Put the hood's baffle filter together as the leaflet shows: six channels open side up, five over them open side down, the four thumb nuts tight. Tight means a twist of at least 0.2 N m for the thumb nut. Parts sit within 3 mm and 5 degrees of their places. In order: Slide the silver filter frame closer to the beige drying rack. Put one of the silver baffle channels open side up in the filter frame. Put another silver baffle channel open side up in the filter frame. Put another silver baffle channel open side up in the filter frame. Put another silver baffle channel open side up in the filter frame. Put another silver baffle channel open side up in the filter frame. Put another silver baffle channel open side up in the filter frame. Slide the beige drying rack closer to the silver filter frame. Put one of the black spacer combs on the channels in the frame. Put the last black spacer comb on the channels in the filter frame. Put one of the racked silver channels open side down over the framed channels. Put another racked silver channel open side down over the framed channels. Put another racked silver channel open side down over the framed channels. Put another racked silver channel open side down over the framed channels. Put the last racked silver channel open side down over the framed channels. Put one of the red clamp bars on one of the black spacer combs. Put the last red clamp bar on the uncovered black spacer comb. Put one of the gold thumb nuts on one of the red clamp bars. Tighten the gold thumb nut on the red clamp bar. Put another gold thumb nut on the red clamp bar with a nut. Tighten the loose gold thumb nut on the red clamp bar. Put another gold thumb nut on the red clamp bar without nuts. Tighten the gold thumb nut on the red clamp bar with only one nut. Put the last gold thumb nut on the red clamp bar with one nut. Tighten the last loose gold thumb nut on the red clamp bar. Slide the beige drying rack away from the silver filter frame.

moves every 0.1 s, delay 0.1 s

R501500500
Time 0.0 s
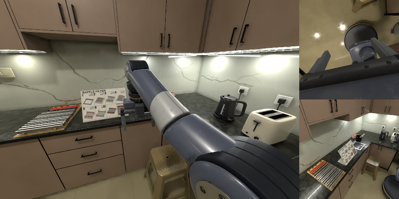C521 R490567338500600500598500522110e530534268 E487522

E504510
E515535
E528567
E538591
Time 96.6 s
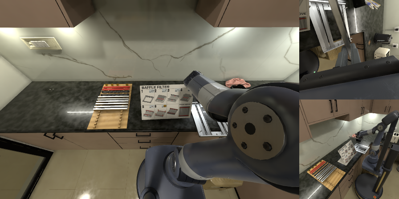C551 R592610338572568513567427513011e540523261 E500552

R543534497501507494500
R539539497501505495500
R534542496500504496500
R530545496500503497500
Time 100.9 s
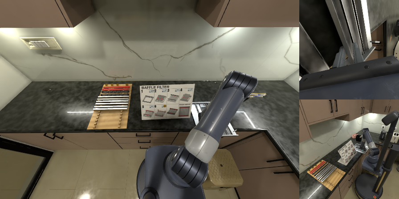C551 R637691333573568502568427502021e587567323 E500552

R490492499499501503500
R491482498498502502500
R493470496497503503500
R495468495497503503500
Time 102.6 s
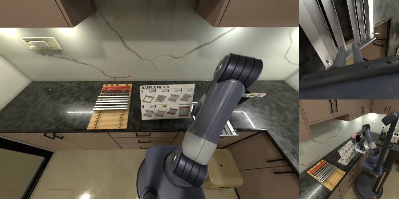C551 R613674332564577501577437508019e565545315 E500552

R444497504499489507500
R445497503499488507500
R444498503499488508500
R443498503498487509500
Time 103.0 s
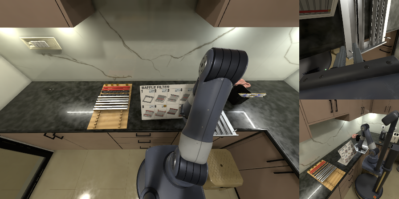C551 R588672334555583509580444521019e550540313 E500552

R442498503497486509500
R443497503497486508500
R443497503497486508500
R444498503497486508500
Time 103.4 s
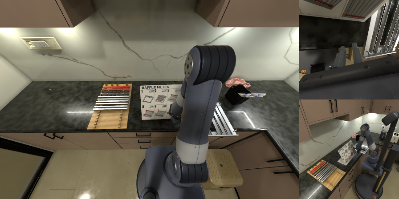C551 R560671336541590517580456541019e537536307 E500552

R443499503496486508500
R442499502495486508500
R441499502495485508500
R442499503495485507500
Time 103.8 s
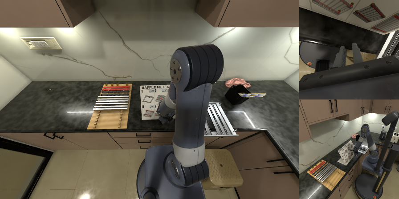C551 R538670337529594518574465557019e527534302 E500552

R442498504495485507500
R443498505494484507500
R444498506494484506500
R444500508494484505500
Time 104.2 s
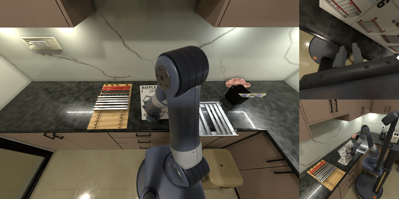C551 R510669338515598516560479577019e518534300 E500552

R445501510494484505500
R444502514494483504500
R445503517494483504500
R448505518495485503500
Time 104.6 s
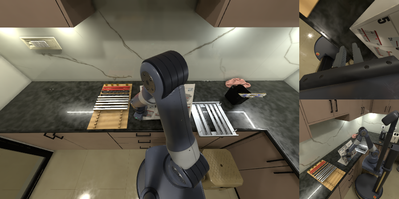C551 R485669343506599509540489591019e509539302 E500552

R450506519496485503500
R451507523496486502500
R453508527497487502500
R456510530498489501500
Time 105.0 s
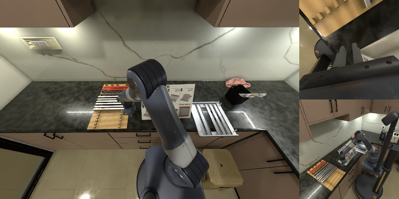C551 R463672352502600503519497598019e498549309 E500552

R459512532499490501500
R460513532499491501500
R463511529500493501500
R472508522500495501500
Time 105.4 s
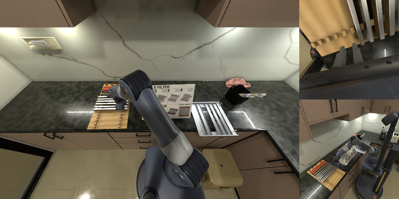C551 R444677365501600500503500600019e488565317 E500552

R484504513501497501500
R493500506
hold
R501499500500500500500
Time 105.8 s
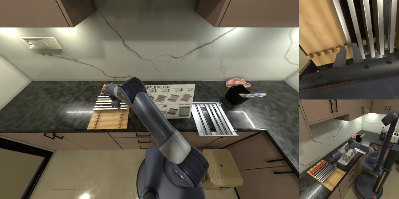C551 R435680372500600500498500600019e484574321 E500552

hold
hold
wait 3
R502498499
hold
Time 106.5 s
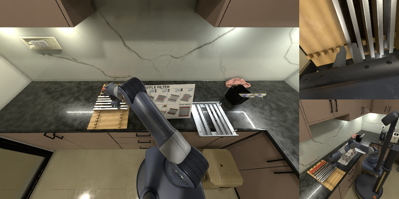C551 R435680372500600500498500600019e484574321 E500552

hold
hold
R500508499
R499516499
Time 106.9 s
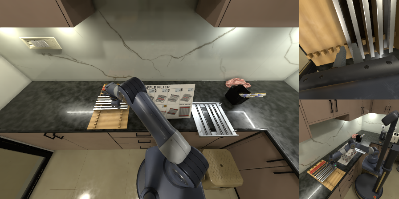C551 R435680372500600500498500600019e484574321 E500552

R499518499
R500513500
R501507500
hold
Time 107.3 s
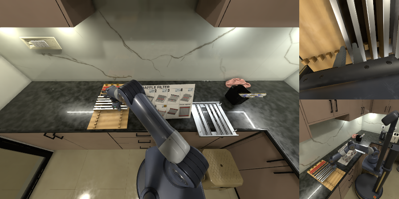C551 R435687372500600500498500600019e482578322 E500552

R501499499
R501499499500499500481
hold
hold
hold
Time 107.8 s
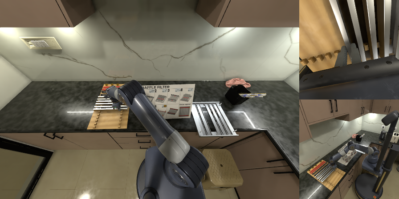C551 R435687372500600500497500600012e482579322 E500552

R501498499
R501493499
R501486500
R500479500
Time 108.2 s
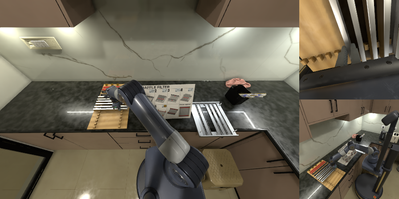C551 R435687372500600500497500600011e482578322 E500552

R499475499
R500479499
R501487499
R501493500
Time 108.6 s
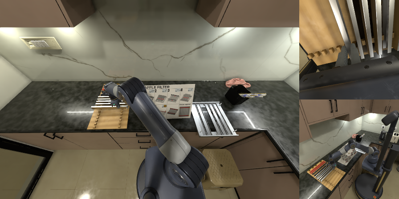C551 R434678372500600500497500600011e484573320 E500552

hold
hold
hold
R508492494
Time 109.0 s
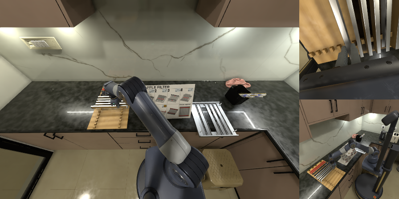C551 R434676372500600500497500600011e484573320 E500552

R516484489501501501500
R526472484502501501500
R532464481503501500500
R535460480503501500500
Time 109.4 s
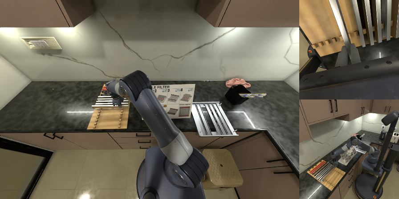C551 R443668367499600502498498600011e489563316 E500552

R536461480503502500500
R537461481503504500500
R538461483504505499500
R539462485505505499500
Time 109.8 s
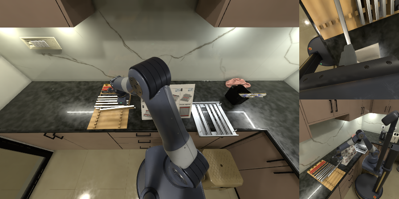C551 R458651359499600508502492600000e501544305 E500552

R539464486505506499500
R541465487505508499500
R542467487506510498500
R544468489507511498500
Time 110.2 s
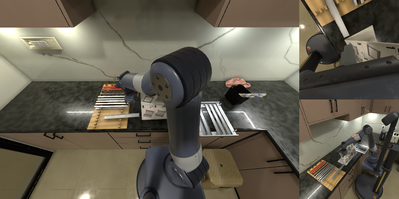C551 R475636354501599516512484598000e516531291 E500552

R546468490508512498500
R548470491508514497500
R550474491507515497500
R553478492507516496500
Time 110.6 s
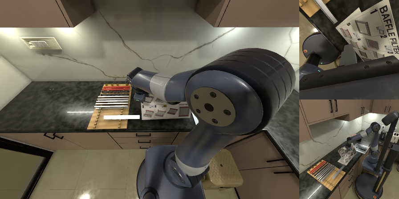C551 R495623349508596527530472591000e530525275 E500552

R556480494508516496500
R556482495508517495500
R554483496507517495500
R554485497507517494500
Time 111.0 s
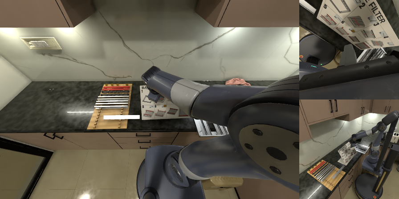C551 R518614346521592534549460578000e540523261 E500552

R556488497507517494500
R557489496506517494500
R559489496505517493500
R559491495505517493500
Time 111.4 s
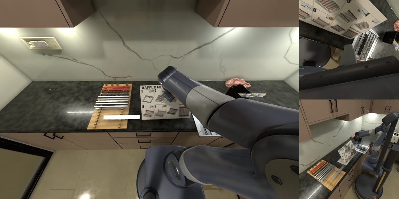C551 R539610345534587536561450561000e543524251 E500552

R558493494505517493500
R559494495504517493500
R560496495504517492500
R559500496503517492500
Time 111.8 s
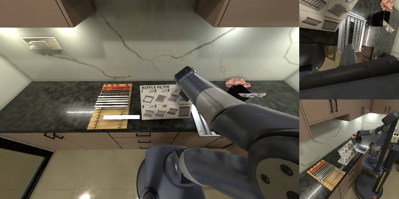C551 R568606342553580530570440539000e541524248 E500552

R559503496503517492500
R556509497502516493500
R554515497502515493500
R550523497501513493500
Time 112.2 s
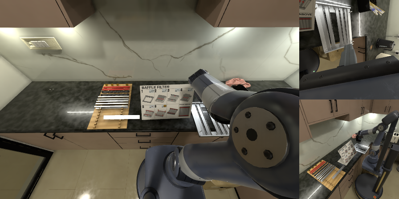C551 R590608341565574520570432521000e539523257 E500552

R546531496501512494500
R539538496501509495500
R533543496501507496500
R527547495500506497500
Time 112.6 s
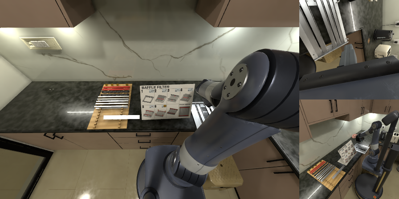C551 R611624338574567508567426507000e545524275 E500552

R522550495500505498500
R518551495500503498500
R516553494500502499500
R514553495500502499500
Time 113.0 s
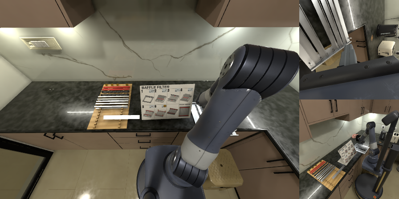C551 R619643336576565503565424503000e556531296 E500552

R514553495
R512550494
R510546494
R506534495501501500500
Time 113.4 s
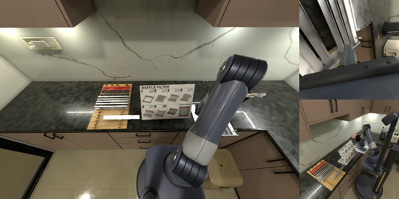C551 R626668334577564502564423502000e569546314 E500552

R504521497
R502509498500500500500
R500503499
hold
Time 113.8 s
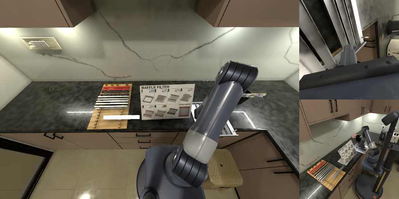C551 R627676333577564502564423501000e576555321 E500552

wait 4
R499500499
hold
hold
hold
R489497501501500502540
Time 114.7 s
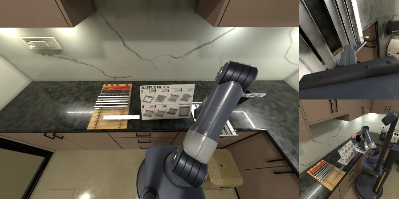C551 R627676333577564502564423501000e576555321 E500552

R477494502501499504500
R463492505502498506500
R453492507502496507500
R447492508502493508500
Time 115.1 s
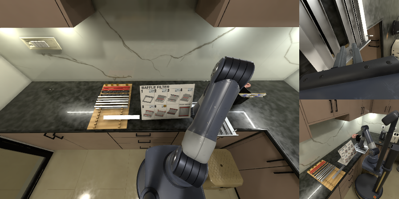C551 R615674334572569505569428501022e569551320 E500552

R444494508502490509500
R445496509501488508500
R446497509500486507500
R445498508500484506500
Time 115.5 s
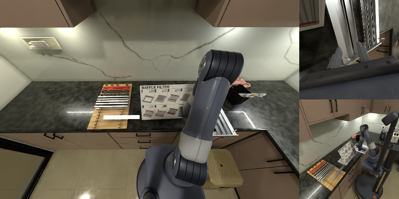C551 R591672338562577517576436511040e554544317 E500552

R443499508500482505500
R444499508500481504500
R444499508500481504500
R445497507500481503500
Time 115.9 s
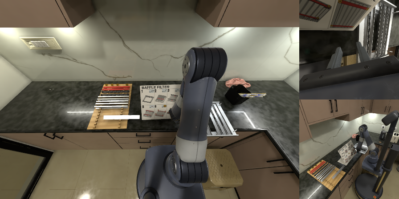C551 R567671342550580532574441532040e539540314 E500552

R445495506499481503500
R445495504499482502500
R444496502500482502500
R444495501499481502500
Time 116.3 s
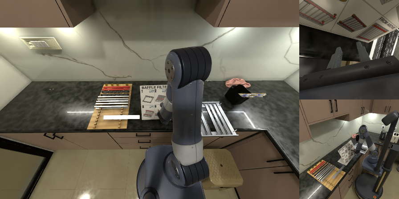C551 R542669344538582543564443552040e526537309 E500552

R445495501499481502500
R444496501499481502500
R443498500499482501500
R443500499500481501500
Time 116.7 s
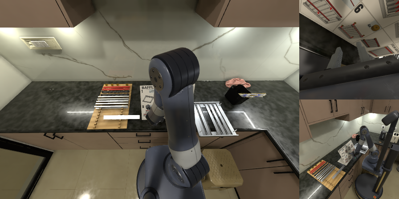C551 R518667344523583550549446568040e515536301 E500552

R444502499499481501500
R444504499499481501500
R444507500499481502500
R444512501499481502500
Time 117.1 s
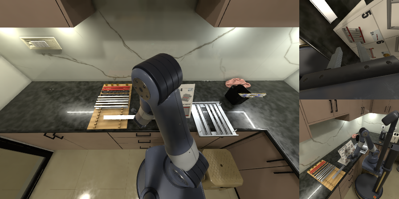C551 R496668343510584553531446578040e505537297 E500552

R446515504499482501500
R451519508498483501500
R458520511498484501500
R471517510499488501500
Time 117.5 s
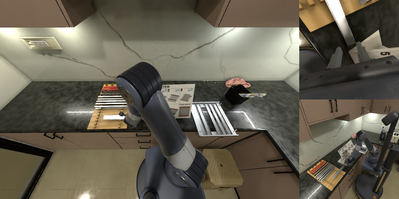C551 R471676346493585552507449586040e495544299 E500552

R484512507500493501500
R494506504500497501500
hold
hold
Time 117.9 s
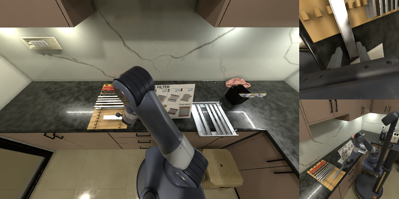C551 R464681348488586550500449586040e490550303 E500552

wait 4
R502500500
hold
R501499500
hold
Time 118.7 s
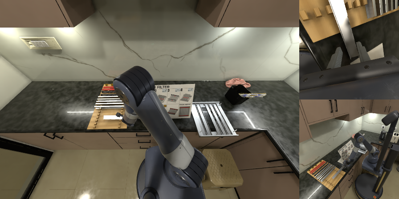C551 R464681348487586550500449586040e491550303 E500552

R501500500
R500505503
R499510507499500500500
R499514509498500500500
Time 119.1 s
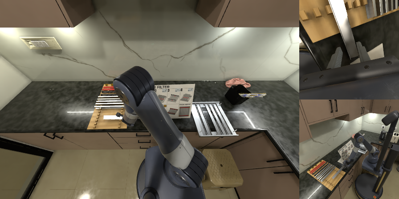C551 R464681349487586550500449586040e490551304 E500552

R499516510
R499513508
R499509505
R500504503
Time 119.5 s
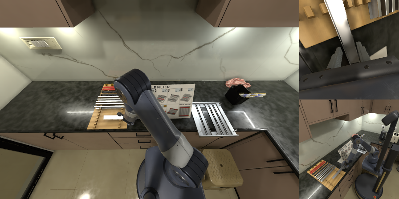C551 R463688353488587549499451587040e488556309 E500552

hold
hold
R501500499500499500460
hold
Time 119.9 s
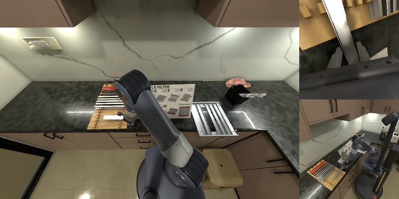C551 R463690354488586549500451587040e487557310 E500552

hold
hold
R501498499
R501493498
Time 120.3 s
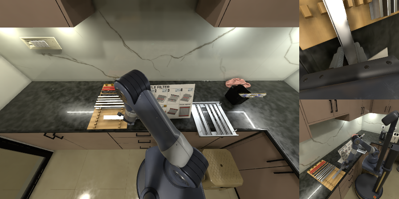C551 R463690354487587549499451587031e487558310 E500552

R501486497
R502479495
R503476493
R503481494
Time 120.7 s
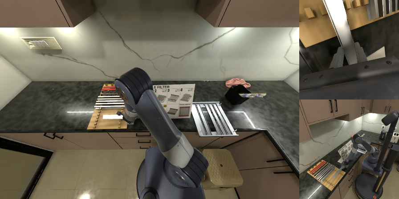C551 R463684353487586549499451587031e490553307 E500552

R502488497
R501494498
hold
hold
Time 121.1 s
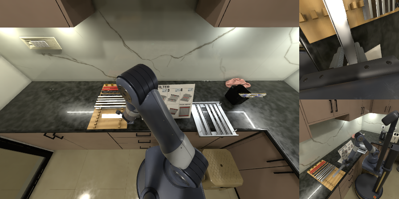C551 R464679351487587548499451587031e493548304 E500552

hold
R505488499499501501500
R509475499499503500500
R515462499499504500500
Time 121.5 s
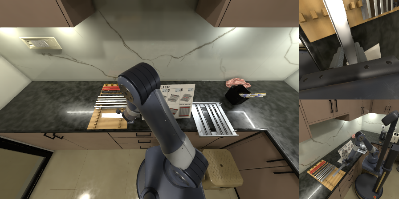C551 R465675351488587548500452588031e495547302 E500552

R520454498499505500500
R525451497498507500500
R528453497497508499500
R531455498497508499500
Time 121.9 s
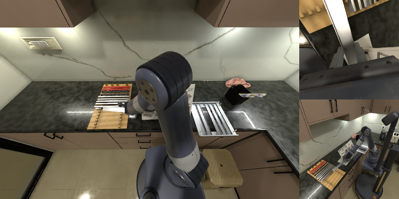C551 R474656350492588547508454588031e509534292 E500552

R534455498497508500500
R537458497497509500500
R539458496497510499500
R540460496496511499500
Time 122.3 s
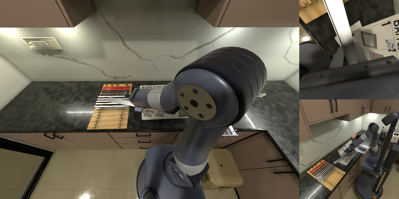C551 R489637349498590543519458589031e526526278 E500552

R541462496496512500500
R543464496496512500500
R545466495496513500500
R547469496496513500500
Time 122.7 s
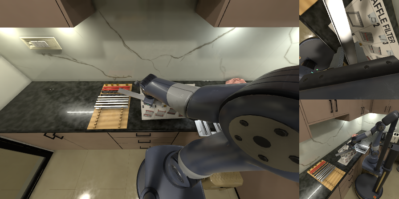C551 R506621347505593537534464587031e538523264 E500552

R549472496496513500500
R552475495496514500500
R553478495496515500500
R554481495496515500500
